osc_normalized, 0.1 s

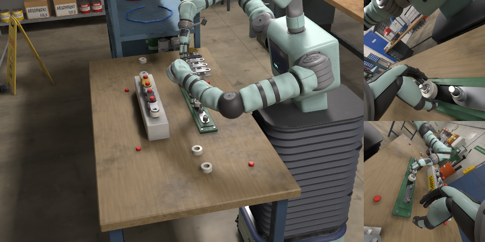R 423 -332 131, 0 0 -100, 47 88 0, 31, tips 13 18 104, 20 61 105, 5 61 105. L 432 -75 37, -2 0 -100, 70 71 -1, 50, tips 13 -8 105, 20 -71 105, 5 -70 105. Base. Camera 771 1465 936, -15 -83 -53, -98 20 -4

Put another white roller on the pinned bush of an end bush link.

[0.000, 0.000, 0.000, 0.000, 0.000, 0.000, 0.23, 0.000, 0.000, 0.000, 0.000, 0.000, 0.000, 0.000, 0.000, 0.000, 0.002, -0.001, 0.036, 0.000, 0.000, 0.000, -0.23, 0.000, 0.000, 0.000, 0.000, 0.000, 0.000, 0.000, 0.000, 0.000, 0.000, 0.000, 0.000]
